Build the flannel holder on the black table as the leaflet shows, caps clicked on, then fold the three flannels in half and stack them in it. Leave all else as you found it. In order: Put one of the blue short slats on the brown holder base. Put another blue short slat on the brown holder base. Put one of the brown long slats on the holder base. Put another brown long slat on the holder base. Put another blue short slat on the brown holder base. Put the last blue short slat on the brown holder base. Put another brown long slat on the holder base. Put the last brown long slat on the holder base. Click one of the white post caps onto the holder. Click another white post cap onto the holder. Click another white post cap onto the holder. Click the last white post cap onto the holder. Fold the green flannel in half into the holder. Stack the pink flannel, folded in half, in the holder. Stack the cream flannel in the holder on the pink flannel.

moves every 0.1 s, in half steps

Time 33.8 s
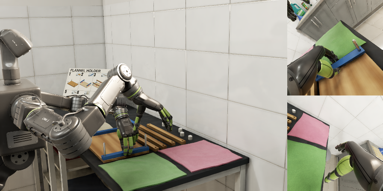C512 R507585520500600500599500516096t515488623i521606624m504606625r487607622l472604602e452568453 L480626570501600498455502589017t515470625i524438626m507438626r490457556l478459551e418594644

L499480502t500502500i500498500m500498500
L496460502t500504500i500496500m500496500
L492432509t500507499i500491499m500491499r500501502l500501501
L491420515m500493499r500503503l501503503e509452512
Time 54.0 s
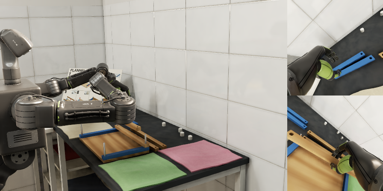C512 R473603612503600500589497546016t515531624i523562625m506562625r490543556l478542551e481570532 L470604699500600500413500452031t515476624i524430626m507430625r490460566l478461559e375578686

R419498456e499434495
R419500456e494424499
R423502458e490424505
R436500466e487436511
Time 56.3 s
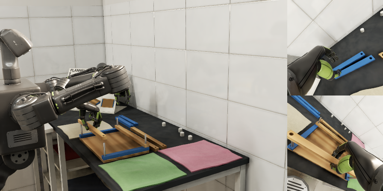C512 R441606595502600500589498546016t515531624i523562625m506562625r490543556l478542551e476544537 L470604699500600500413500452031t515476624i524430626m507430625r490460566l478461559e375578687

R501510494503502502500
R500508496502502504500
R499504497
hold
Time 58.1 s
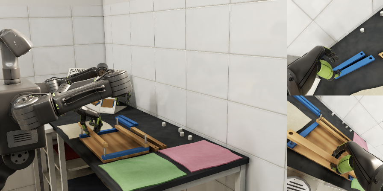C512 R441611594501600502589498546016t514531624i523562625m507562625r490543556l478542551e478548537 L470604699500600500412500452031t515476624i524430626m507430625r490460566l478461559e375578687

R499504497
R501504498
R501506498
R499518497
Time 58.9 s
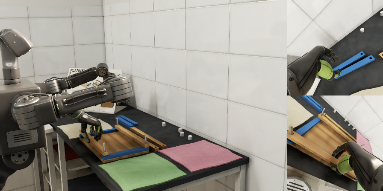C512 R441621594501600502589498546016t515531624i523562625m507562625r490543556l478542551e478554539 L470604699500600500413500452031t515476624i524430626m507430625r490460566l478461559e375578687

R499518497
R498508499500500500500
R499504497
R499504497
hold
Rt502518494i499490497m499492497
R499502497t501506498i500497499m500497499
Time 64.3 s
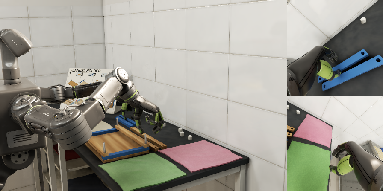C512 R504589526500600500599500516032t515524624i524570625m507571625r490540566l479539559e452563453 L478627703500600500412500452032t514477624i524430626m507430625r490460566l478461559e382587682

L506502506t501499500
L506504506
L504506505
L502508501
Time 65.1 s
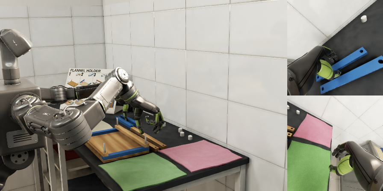C512 R505589526500600500599500516032t515524624i524570625m507571625r490540566l479539559e452563453 L480630704500600500412500452031t515476625i524430626m507430625r490460566l478461559e383588681

hold
hold
Lt500499499
L497498501t500493499i500506500m500505500
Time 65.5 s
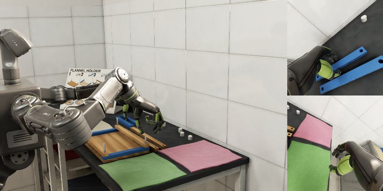C512 R504589526500600500599500516032t515524624i524570625m507571625r490540566l479539559e452563453 L480630704500600500412500452030t515475625i524430626m507430625r490460566l478461559e383588681

Lt500495500
L496498500i500506500m500505500
Lt500497500i500506500m500505500
Lt500497499i499503499m500502499
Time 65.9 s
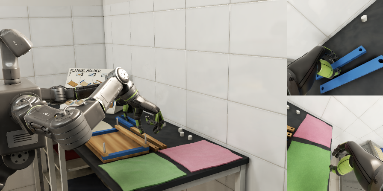C512 R504589526500600500599500516032t515524624i524570625m507571625r490540566l479539559e452563453 L480630704500600500413500452020t515470625i524436626m507435626r490460566l478461559e383588681

Lt501487496i499507498m499505498r500500498l501500498
Lt502478492i498510496m499509496r500500497
L498496499t502475491i498512496m499510496l501500497
L498480499i498513496m500512495r500500497
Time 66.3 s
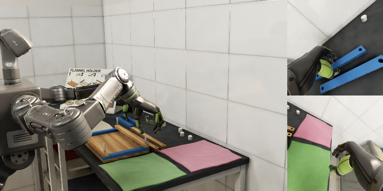C512 R504589526500600500599500516032t515524624i524570625m507571625r490540566l479539559e452563453 L479630704500600500413500452017t515468624i524437625m506436625r490460563l479461557e382588681

L497460498r500500497l500500498
L490440489500510500500r500500497l500500498e491472511
L483430478500518500500r500500497l500499498
L479422473500522500500
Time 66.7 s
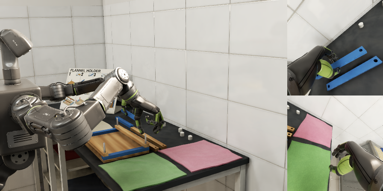C512 R504589526500600500599500516032t515524624i524570625m507571625r490540566l479539559e452563453 L478619701500600500409500457017t515468624i524437626m507437625r490460560l479460554e381583684

L478426470500524500500t503476491r500499497l500499498
L478450466500528500500
L478472459500532500500
L477484456499532502500r499499499l500499498
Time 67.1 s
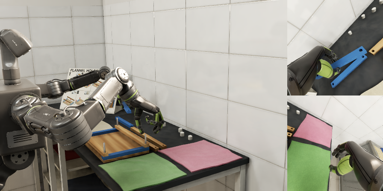C512 R504589526500600500599500516032t515524624i524570625m507571625r490540566l479539559e452563453 L474608694500600501403500477016t515468624i524437626m507437625r490459557l479459552e377580686

L476486455499532502500
L476484455498532499500
L476482455498532499500r500499499
L477484456500532500500
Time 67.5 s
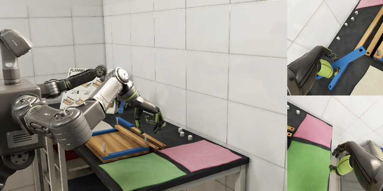C512 R504589526500600500599500516032t515524624i524570625m507571625r490540566l479539559e452563454 L469605684500600500400500501016t515468624i524437626m507437625r490458556l478458551e373580687

L477484456500532500500
L478484454499532502500
L478484454499532502500e496490502
L474490454498532499500e491494504
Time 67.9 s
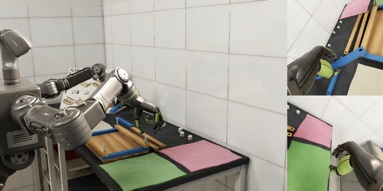C512 R504589526500600500599500516032t515524624i524570625m507571625r490540566l479539559e452563454 L465602674500600501403500525016t515468624i524437626m507437625r490458556l478458551e372580687

L470498454498532499500e489504503
L467504454498532499500
L467502454498532499500
L467502454499532502500
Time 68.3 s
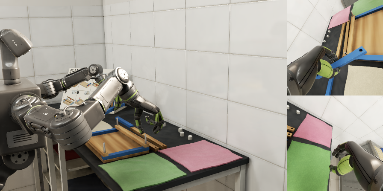C512 R504589526500600500599500516032t515524624i524570625m507571625r490540566l479539559e452563454 L458602663501600500412501548016t515468624i524437626m507437625r490458556l478458551e369581688

L470500454500532500500
L470500454498532499500
L468500453497532501500
L470500454500532500500
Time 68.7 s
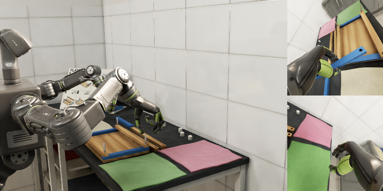C512 R504589526500600500599500516032t515524624i524570625m507571625r490540566l479539559e452563454 L452603653501600499426501568016t515468624i524437626m507437625r490458556l478458551e369583688

L470500454498534499500
L468502453498534499500
L470504454500532500500
L477510461500528500500
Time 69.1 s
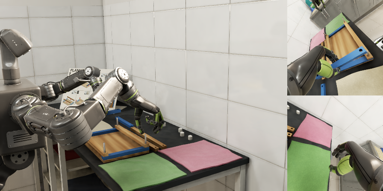C512 R504589526500600500599500516032t515524624i524570625m507571625r490540566l479539559e452563454 L446604643501600499446502584016t515468624i524437626m507437625r490458556l478458551e370584687

L484516472499522502500
L490512485499514502500
hold
hold
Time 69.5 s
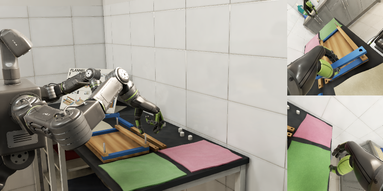C512 R504589526500600500599500516032t515524624i524570625m507571625r490540566l479539559e452563454 L444606639501600499455501589016t515468624i524437626m507437625r490458556l478458551e371586686

Lt504476491r500499500
L497498501498498499500
L499502502498496499500
L499504502500494500500
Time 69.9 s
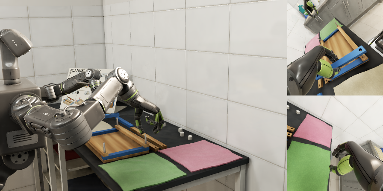C512 R504589526500600500599500516032t515524624i524570625m507571625r490540566l479539559e452563454 L444607639501600498454502589016t516468624i524437626m507437625r490457556l478458551e371586686

L501504503499494502500
L500504504497494501500
hold
L497500501
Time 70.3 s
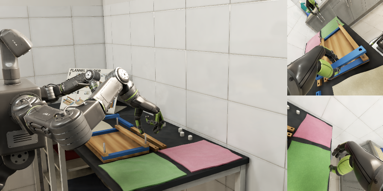C512 R504589526500600500599500516032t515524624i524570625m507571625r490540566l479539559e452563454 L445608639500600497451503587016t516468624i524437626m507437625r490457556l478458551e370587686

hold
hold
L498498499502504501500
L498500499502506501500
hold
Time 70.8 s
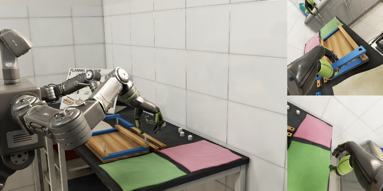C512 R504589526500600500599500516032t515524624i524570625m507571625r490540566l479539559e452563454 L445608639500600498453502588016t516468624i524437626m507437625r490457556l478458551e371587686

hold
hold
L497500501
L496504502
L496506502
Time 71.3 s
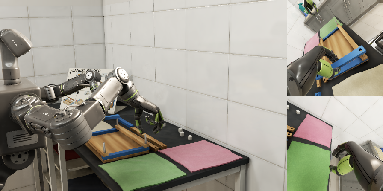C512 R504589526500600500599500516032t515524624i524570625m507571625r490540566l479539559e452563454 L445609639500600498453502588016t516468624i524437626m507437625r490457556l478458551e370587686

L497506501
L498506499
L497506501
L497506501
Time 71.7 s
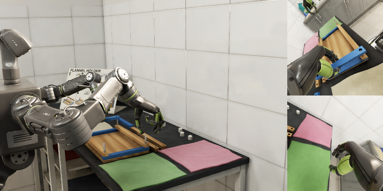C512 R504589526500600500599500516032t515524624i524570625m507571625r490540566l479539559e452563454 L445611639500600498453502588016t516468624i524437626m507437625r490457556l478458551e370588686

L497504501
L497502501
hold
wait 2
L498500499
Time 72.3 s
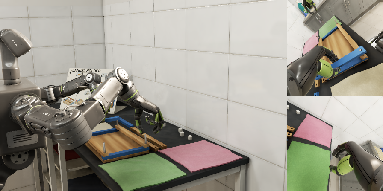C512 R504589526500600500599500516032t515524624i524570625m507571625r490540566l479539559e452563454 L445612639500600498453502588016t516468624i524437626m507437625r490457556l478458551e370588686

L500504500
L500506500
L497508501
L497518501
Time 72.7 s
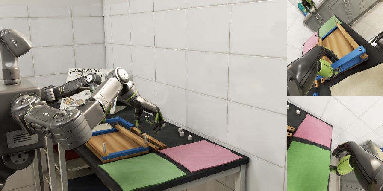C512 R504589526500600500599500516032t515524624i524570625m507571625r490540566l479539559e452563454 L445613639500600498453502588016t516468624i524437626m507437625r490457556l478458551e370589686

L497530501
L498530499
L498520499
L500508500
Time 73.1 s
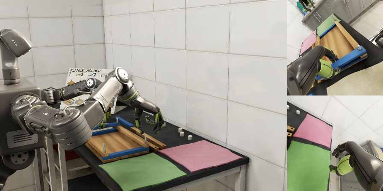C512 R504589526500600500599500516032t515524624i524570625m507571625r490540566l479539559e452563454 L445619639499600498453502588016t516468624i524437626m507437625r490457556l478458551e368592685

hold
hold
hold
Lt501488496i499507498m499505498
L497496501t499500500i500501500m500501500e498492503
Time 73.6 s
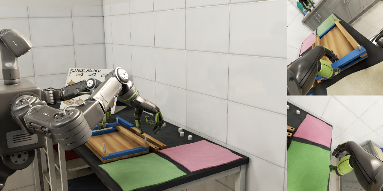C512 R504589526500600500599500516032t515524624i524570625m507571625r490540566l479539559e452563454 L445619639500600498453502588017t516469624i524437626m507437625r490457556l478458551e368592685

L497476501t500502500i500498500m500498500
L497456501t500504500i500496500m500496500
L497464501t500506500i500492500m500493500r500501502l500501501
Lt500506500i500494500r500500504l501503503
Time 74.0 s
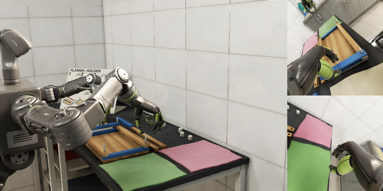C512 R504589526500600500599500516032t515524624i524570625m507571625r490540566l479539559e452563454 L445613639500600498453502588029t516475624i524431626m507431625r490458557l478459551e369589686

L497496501t500503500m500497500r500502506l501502505
Lr500501503
L499496502r500503504l500500502
L499490513500490500500i500501500r500502503l500500502
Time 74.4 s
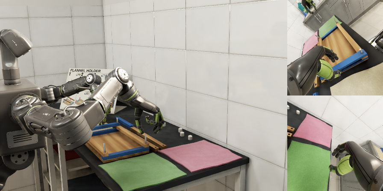C512 R504589526500600500599500516032t515524624i524570625m507571625r490540566l479539559e452563454 L445613640500600498452502588032t516476624i524429626m507430625r490460563l479461556e369588686

L498482527501480498500r500501503
L495480535503476499500r500500502l500500502
L495480535503476499500l500500502
L497478533503474499500r500499501
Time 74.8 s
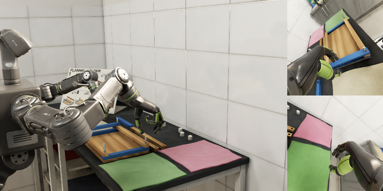C512 R504589526500600500599500516032t515524624i524570625m507571625r490540566l479539559e452563454 L444609647500600499437501578032t516476624i524430626m507430625r490460565l478461558e365586688

L498480534502474501500l501500502
L506488536502472501500
L516498540500470500500
L519502542500470500500
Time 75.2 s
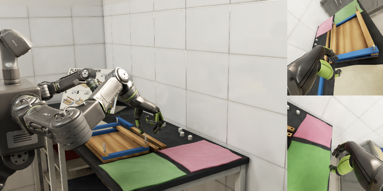C512 R504589526500600500599500516032t515524624i524570625m507571625r490540566l479539559e452563454 L447607655500600500422500562032t516476624i524430626m507430625r490459566l479461560e361584689

L521502543501468498500
L522502541501468498500
L520502540500468500500
L520502540500468500500
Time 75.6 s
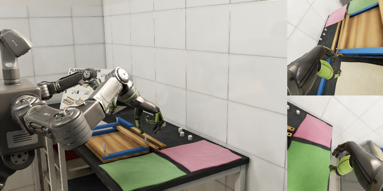C512 R504589526500600500599500516032t515524624i524570625m507571625r490540566l479539559e452563454 L451608664500600500409500542032t516476624i524430626m507430625r490459566l479461560e361584689

L520502540501468498500
L520504540501470498500
L520504540500470500500
L520502540500468500500e507494500
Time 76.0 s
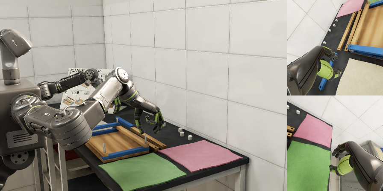C512 R504589526500600500599500516032t515524624i524570625m507571625r490540566l479539559e452563454 L456609673500600499402500519032t516476624i524430626m507430625r490459566l479461560e361584689

L518502539503468499500e504492500
L518502539503468499500e507494500
L520502540500468500500
L519502542500468500500
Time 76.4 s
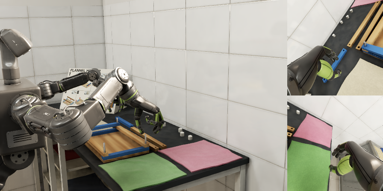C512 R504589526500600500599500516032t515524624i524570625m507571625r490540566l479539559e452563454 L461610682500600500400500495032t516476624i524430626m507430625r490459566l479461560e364582689

L520504540500468500500
L523518532501470498500
L522532525501472498500
L523542523500472500500
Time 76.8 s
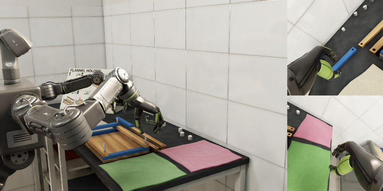C512 R504589526500600500599500516032t515524624i524570625m507571625r490540566l479539559e452563454 L466615689500600500404500473032t516476624i524430626m507430625r490459566l479461560e367584688

L523540523500472500500
L524540522503472499500
L523538521503474499500
L513534513500484500500
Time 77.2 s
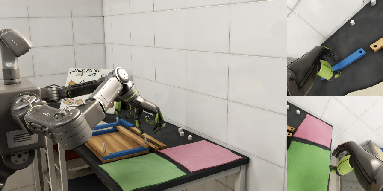C512 R504589526500600500599500516032t515524624i524570625m507571625r490540566l479539559e452563453 L471624694500600500411500455032t516476624i524430626m507430625r490459566l479461560e373587685

L502528504
L497524501
L497522501
L497514501
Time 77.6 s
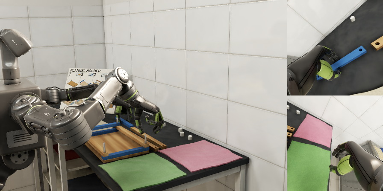C512 R504589526500600500599500516032t515524624i524570625m507571625r490540566l479539559e452563453 L471630694499600500411499454032t516476624i524430626m507430625r490459566l479461560e373590684

hold
hold
Lt499496500i500506499m499505500
Li500506500
Lt500496500i500506500m500505500
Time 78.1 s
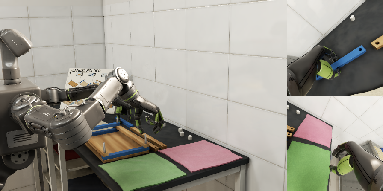C512 R504589526500600500599500516032t515524624i524570625m507571625r490540566l479539559e452563453 L471630694500600500411500454024t515473624i524435625m506434625r490459566l479461560e373590684

Lt500496500i500505500m500505500
Lt500496500i500501500m500504500
Lt500499500m500505500
Lt500496499i499504499m500502499
Lt501487496i498509497m500506497r500500498l500500498
Lt502477492i498512496m499509495r500500497l500500497
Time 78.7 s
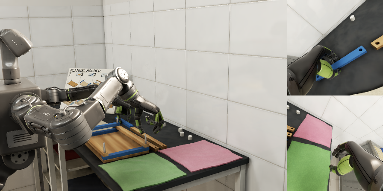C512 R504589526500600500599500516032t515524624i524570625m507571625r490540566l479539559e452563453 L471630694500600500411500454018t515471624i524438625m506438625r490459566l479461559e373590684

Lt503475491i498513496m499511495
Lr500500497l501500497
L498494499r500500497
L498480499l501499498
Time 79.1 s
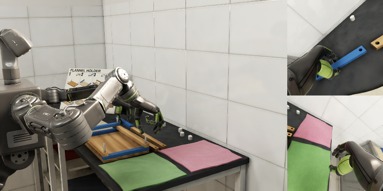C512 R504589526500600500599500516032t515524624i524570625m507571625r490540566l479539559e452563453 L471630694499600500411499454017t515470624i524438626m506438625r490460562l479461556e373590684

L498460499r500500497l500500498
L494436494501508498500
L490418485501516498500r500499497l500500498e496462511
L488412481500518500500
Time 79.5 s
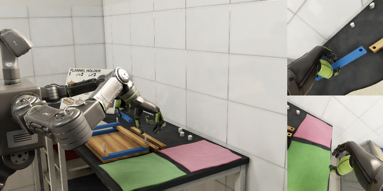C512 R504589526500600500599500516032t515524624i524570625m507571625r490540566l479539559e452563453 L470618692500600501409501459017t515470624i524438626m506438625r491460559l479461553e373585686

L490416478499520502500
L495438462500524500500r499499498l500499499
L497464442500530500500
L498478433500532500500
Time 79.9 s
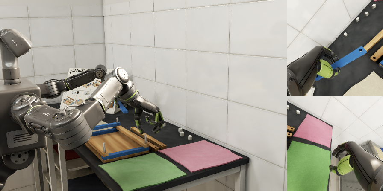C512 R504589526500600500599500516032t515524624i524570625m507571625r490540566l479539559e452563453 L469605684500600501403500477016t515470624i524438626m506438625r490458557l479460552e374580687

L501478433500530500500i498513495r500498499l500499499
L499480432500530500500
L498482429497532501500
L499486425497532501500
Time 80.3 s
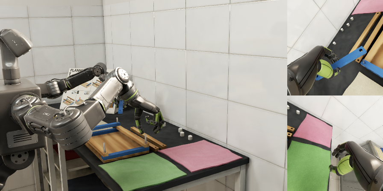C512 R504589526500600500599500516032t515524624i524570625m507571625r490540566l479539559e452563453 L470601669500600500400500500016t515470624i524439625m506438625r490457556l478459551e377580686

L502492419500532500500
L503496418500532500500
L501498417500532500500
L501498417500534500500e533498485
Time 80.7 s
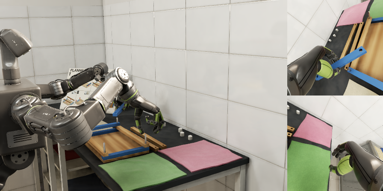C512 R504589526500600500599500516032t515524624i524570625m507571625r490540566l479539559e452563453 L471600651500600501403500524016t515470624i524439625m506438625r490457556l478459551e383581683

L501496417498534499500
L501496417498532499500
L501496417498532499500
L501496417500532500500
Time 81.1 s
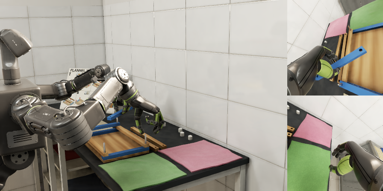C512 R504589526500600500599500516032t515524624i524570625m507571625r490540566l479539559e452563454 L472600633500600500412500547016t515470624i524439625m506438625r490457556l478459551e391581679

L501496417500532500500
L502496419500534500500
L502496419499534502500
L502496419497532501500
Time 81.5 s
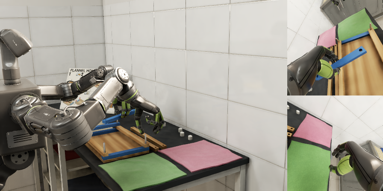C512 R504589526500600500599500516032t515524624i524570625m507571625r490540566l479539559e452563454 L473599615500600501426499568016t515470624i524439625m506438625r490457556l478459551e401581672

L502496419498532499500
L506502417498526499500
L510508410498520499500e544496450
L509512407498518499500
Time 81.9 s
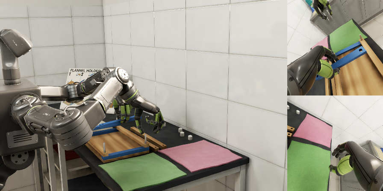C512 R504589526500600500599500516032t515524624i524570625m507571625r490540566l479539559e452563454 L476600596500600500441500581016t515470624i524439625m506438625r490457556l478459551e411581662

L509512407498518499500
L512514407497516498500
L512512411497516498500
L510514433
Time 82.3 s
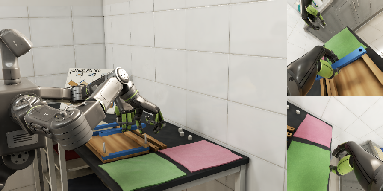C512 R505589526500600500599500516032t515524624i524570625m507571625r490540566l479539559e452563454 L479604576500600498453502588016t515470624i524439625m506438625r490457556l478459551e419582648

L508518460
L503512483
L499502497
hold
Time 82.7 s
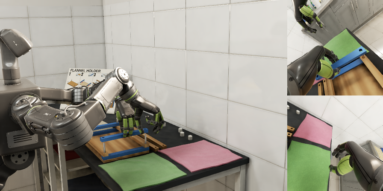C512 R504589526500600500599500516032t515524624i524570625m507571625r490540566l479539559e452562454 L480607570500600498453502588016t515470624i524439625m506438625r490457556l478459551e421583644

Lt502476492
hold
L499504502
L501510503501500503500
